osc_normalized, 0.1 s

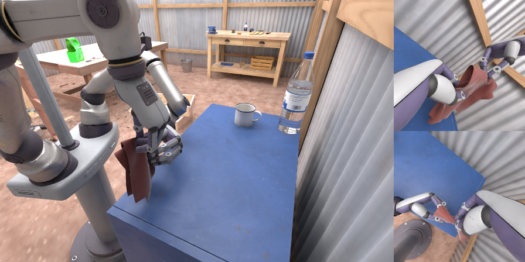R 479 -294 207, -48 19 -86, 81 -29 -52, 0, tips 17 50 134, 23 63 139, 6 60 138, -14 74 134. L 481 -264 120, -39 -92 -1, -92 40 0, 0, tips 16 -41 138, 23 -56 138, 5 -54 139, -12 -53 134. Camera 658 -655 463, -11 83 -54, 99 12 -2

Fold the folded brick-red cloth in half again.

[-0.006, -0.021, -0.005, 0.070, -0.040, -0.022, 1.00, 0.000, 0.000, 0.000, 0.000, 0.000, 0.000, 0.000, 0.000, 0.000, 0.000, 0.000, 0.000, 0.006, 0.000, 0.011, 0.064, -0.023, -0.022, 1.00, 0.000, 0.000, 0.000, 0.000, 0.000, 0.000, 0.000, 0.000, 0.000, 0.000, 0.000, 0.000]
